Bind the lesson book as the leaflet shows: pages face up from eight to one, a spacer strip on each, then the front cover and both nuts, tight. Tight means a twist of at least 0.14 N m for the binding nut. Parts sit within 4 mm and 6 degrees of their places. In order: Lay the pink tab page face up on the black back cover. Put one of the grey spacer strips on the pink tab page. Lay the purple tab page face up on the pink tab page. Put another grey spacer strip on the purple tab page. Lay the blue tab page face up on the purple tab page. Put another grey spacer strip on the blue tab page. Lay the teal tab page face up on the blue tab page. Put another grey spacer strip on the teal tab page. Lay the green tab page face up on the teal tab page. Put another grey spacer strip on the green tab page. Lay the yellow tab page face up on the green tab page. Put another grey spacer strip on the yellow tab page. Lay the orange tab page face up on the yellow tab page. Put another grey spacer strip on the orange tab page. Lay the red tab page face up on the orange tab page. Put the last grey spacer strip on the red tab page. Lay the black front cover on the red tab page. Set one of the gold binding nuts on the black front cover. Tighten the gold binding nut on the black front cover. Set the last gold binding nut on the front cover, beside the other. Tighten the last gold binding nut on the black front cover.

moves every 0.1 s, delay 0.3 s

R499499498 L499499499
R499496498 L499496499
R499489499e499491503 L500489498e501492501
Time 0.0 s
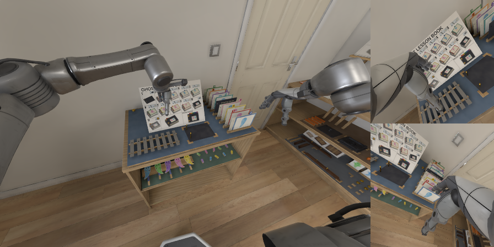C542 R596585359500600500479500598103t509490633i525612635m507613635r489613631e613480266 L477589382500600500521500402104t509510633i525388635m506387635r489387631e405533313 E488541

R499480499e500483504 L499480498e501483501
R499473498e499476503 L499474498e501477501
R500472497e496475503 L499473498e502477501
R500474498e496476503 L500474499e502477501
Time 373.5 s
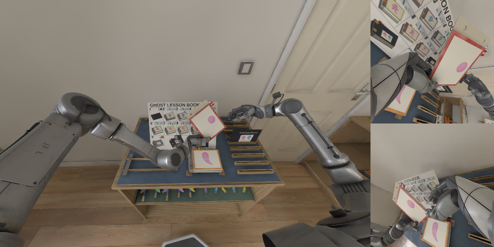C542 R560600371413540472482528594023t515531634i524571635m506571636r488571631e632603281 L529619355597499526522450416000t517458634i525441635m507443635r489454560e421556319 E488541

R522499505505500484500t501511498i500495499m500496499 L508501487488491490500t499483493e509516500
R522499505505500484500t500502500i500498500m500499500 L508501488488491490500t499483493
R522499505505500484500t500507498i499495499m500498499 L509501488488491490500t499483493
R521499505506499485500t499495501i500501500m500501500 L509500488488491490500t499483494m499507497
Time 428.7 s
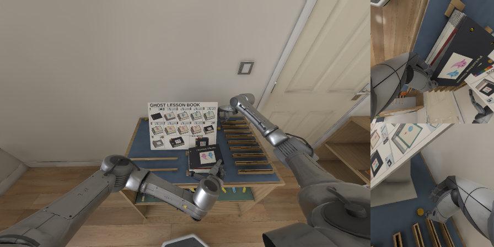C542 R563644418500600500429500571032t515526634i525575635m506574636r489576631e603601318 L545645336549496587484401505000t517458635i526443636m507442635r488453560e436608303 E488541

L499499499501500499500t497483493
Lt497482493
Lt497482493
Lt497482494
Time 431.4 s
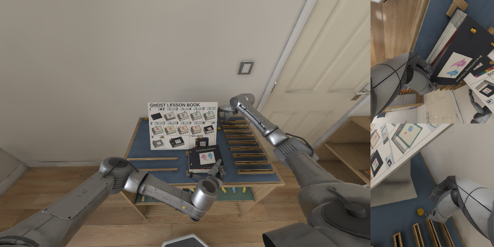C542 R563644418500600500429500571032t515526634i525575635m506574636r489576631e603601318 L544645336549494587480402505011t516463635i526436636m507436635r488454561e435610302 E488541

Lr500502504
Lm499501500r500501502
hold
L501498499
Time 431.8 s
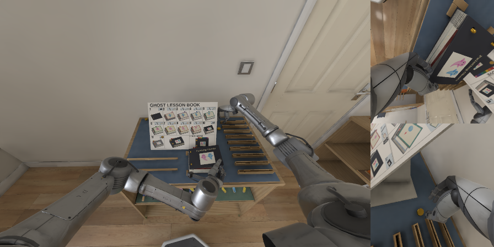C542 R563644418500600500429500571032t515526634i525575635m506574636r489576631e603601318 L544645336549495587480402505012t516463635i525435636m507435636r489455568e435610302 E488541

L505498499
L510498499
L514499498
L516498495m501500500
L518497489
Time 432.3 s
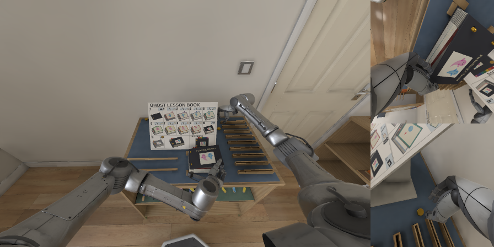C542 R563644418500600500429500571032t515526634i525575635m506574636r489576631e603601318 L545645336549494587480402505011t516463635i526436635m506436636r489457571e436610302 E488541

L517497486
L513498487
L508498491
L502499495
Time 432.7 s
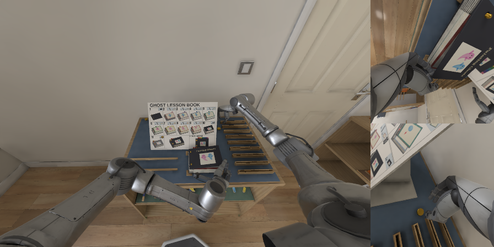C542 R563644418500600500429500571032t515526634i525575635m506574636r489576631e603601318 L552644335549494587480402505011t516463635i526436635m507436636r489457571e442611301 E488541

hold
hold
hold
Rt500499501i500502501m500500499
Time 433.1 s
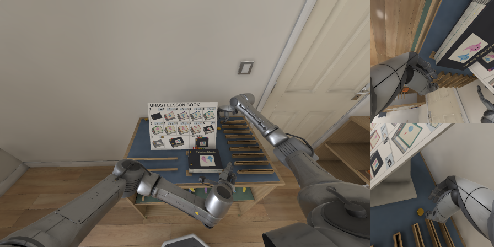C542 R563644419500600500429500571032t515526634i525575635m506574636r489576631e603601318 L556644331549494587480402505011t516463635i526436635m507436636r489457571e446612300 E488541

Rt499492502i499511503m500491494r500494498
Rt497479502i496521502m499479477r499480485
Rt496474500i495529499m500475458r500469464
Rt496474497i494525496m502485457r500477453
Rt497483497i495514497m501497475r501491460
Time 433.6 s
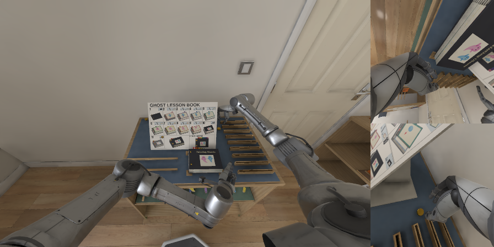C542 R563644418500600500429500571038t514521635i524583638m506568631r489571629e603601318 L556644331549495587480402505011t516463635i526436635m507436636r489457571e446612300 E488541

Rm500498491
Rm500499496r501501492
hold
Rt500503501i500497501m500501498r500500499 L499495499t500503500i500497500m500497500
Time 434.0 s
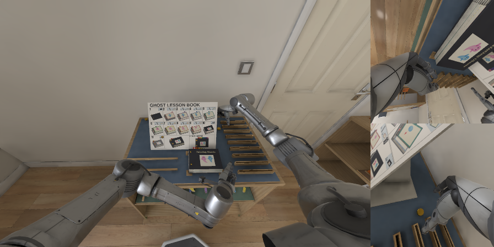C542 R563644418500600500429500571070t509493634i517610635m507548585r489543580e603601318 L556644331549494587480402505011t516463635i526436635m507436636r489457571e446612300 E488541

L497489498t499506500i500494500m500493500
R500499499t501505501i500494501 L495481497t499509500i500491500m500491500
R500500498 L492474496t499508500i500492500m500492500
R499500498t501503500i500495500 L487473497498497498500
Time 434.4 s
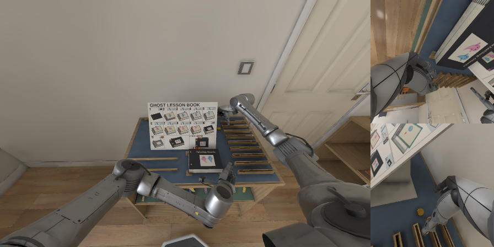C542 R563644418500600500429500571071t509491633i516610635m507547581r489544572e603601318 L556643331549494587480402505014t516465635i526434635m507434636r489457571e446612300 E488541

R499501498t501503500i500496500 L481477499495493495500
R499501499t501505500i500496500 L477484501492489493500
R499502499i500496500 L476490502491487492500
R499501499t501505500i500496500 L476494502490487492500
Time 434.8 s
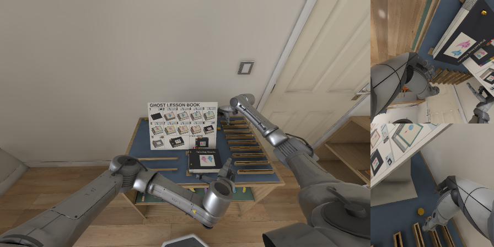C542 R563645418500600500429500571062t510496634i516603636m506547581r489544571e603601318 L552634330547496588479403507032t515473634i526425635m507425636r489457571e443608303 E488541

R499501498t501506500i500496500 L476495503490487492500
R500501498t502508500i500496500 L476496503490486492500
R499502498t502508500i500496500 L476495503490486492500
R499502498t502509500i500494500 L476495503491487492500
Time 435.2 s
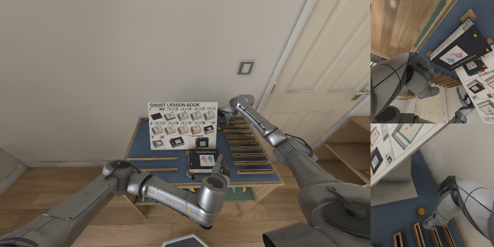C542 R563646418500600500429500571053t511503634i516598636m506547581r489544571e603601318 L541631332531504595467407515033t515474634i526425635m507425636r489457571e438612301 E488541

R499501499t501502500i500496500 L475496504491487492500
R499501499t501503500i500494500 L476495504491486491500
R499501499 L475495504491486491500
R499502498t501506500i500493500 L476495504491487492500
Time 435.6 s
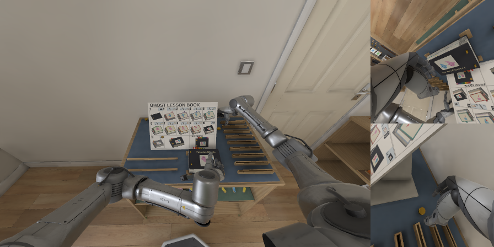C542 R563647418500600500429500571042t512512634i516593636m506547581r489544571e603602318 L532630333516514598454413520033t515474634i526425635m507425636r489457571e433616297 E488541

R500501498t502508500 L476495504491487492500
R500501498i500495500 L475496505491486492500
R500501499t500501500i500495500 L475496505492486491500
R499501499t500501500 L474496505492486491500
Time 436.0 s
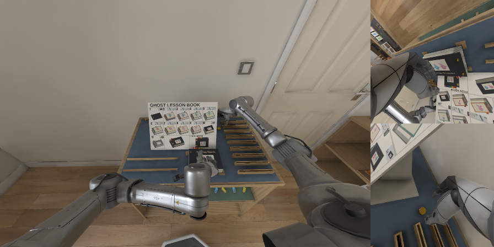C542 R563648418500600500429500571033t513517634i516585636m506547581r489544571e602602318 L520629336499528596439424522033t515474634i526425635m507425636r489457571e429620292 E488541

R499501499t500504499i500493499m500500499r500500499 L474496505492486491500
R499501498t500500499i500499500r501500500 L474496505492486492500e486499498
R499502498t500501500r500500501 L474496505492486492500e484495502
R499502499m500500501r500500501 L474495505492486491500
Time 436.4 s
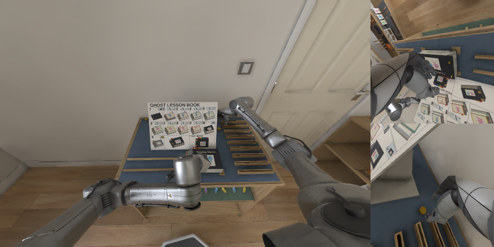C542 R563649418500600500429500571026t514521634i517579636m506547580r489544571e602602317 L509628338485541590426435517033t515474634i526425635m507425636r489457571e425624288 E488541

R499502499t500500501 L473496505492486491500
L473497505493487491500
R499501498 L473497505493487491500
R499501498 L472497505493486491500
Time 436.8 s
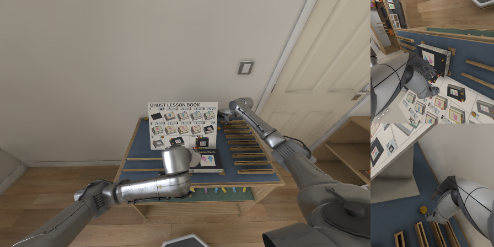C542 R564650418500600500429500571024t514523634i517579636m507547580r489544572e602603317 L498627340474554580416447509033t515474634i526425635m507425636r489457571e420624286 E488541

R499502499 L472497505492486492500
R500501499 L471498506493486491500
R499501499 L471497506493486491500
R499501498 L471498506493485491500
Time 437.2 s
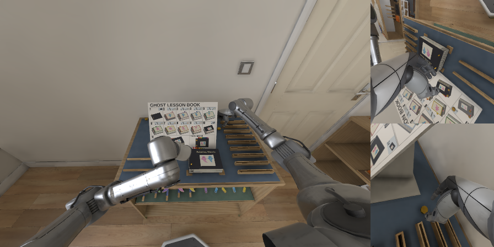C542 R563651418500600500429500571024t514522634i517579636m507547580r489544572e602603317 L487627342468565569409458497033t515474635i526425635m507425636r489457571e416627282 E488541

R499501498 L471498505493485491500
R500501498 L471498506494486491500e496506491
R500501499 L470498506494486491500
R500501499 L470499507494486491500
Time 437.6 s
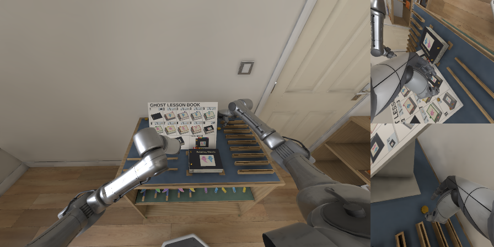C542 R563653418500600500429500571024t514522634i517579636m507547580r489544572e602604317 L475627344465577554406470482033t515474634i526425635m507425636r489457571e413628278 E488541

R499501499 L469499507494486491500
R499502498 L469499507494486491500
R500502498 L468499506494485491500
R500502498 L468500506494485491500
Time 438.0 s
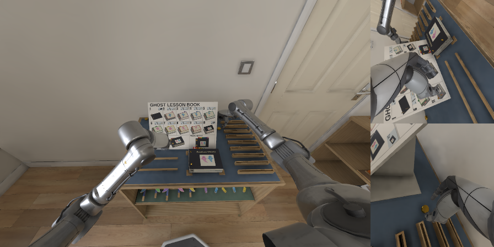C542 R564653418500600500429500571024t514522634i517579636m507547580r489544572e602604317 L465627345466585541408479468033t515474634i526425635m507425636r489457571e410630274 E488541

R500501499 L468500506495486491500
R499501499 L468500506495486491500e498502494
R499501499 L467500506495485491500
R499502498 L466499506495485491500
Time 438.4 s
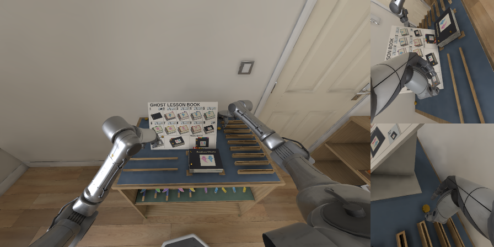C542 R564655418500600500429500571024t514522634i517579636m507547580r489544572e601604317 L451627348472593525415488449033t515474634i526425635m507425636r489457571e408631271 E488541

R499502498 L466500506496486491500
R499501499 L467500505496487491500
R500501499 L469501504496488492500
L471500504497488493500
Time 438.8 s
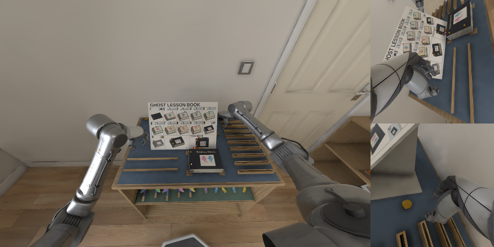C542 R564656418500600500429500571024t514522634i517579636m507547580r489544572e601605317 L438628350481597513426495433033t515474634i526425635m507425636r489457571e406632268 E488541

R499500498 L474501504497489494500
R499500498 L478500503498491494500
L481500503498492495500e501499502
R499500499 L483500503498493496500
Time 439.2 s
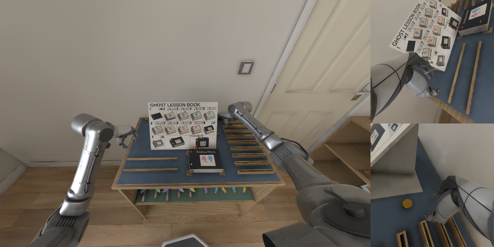C542 R564657418500600500429500571024t514522634i517579636m507547580r489544572e601605317 L428628352490599506436498423033t515474634i526425635m507425636r489457571e404632266 E488541

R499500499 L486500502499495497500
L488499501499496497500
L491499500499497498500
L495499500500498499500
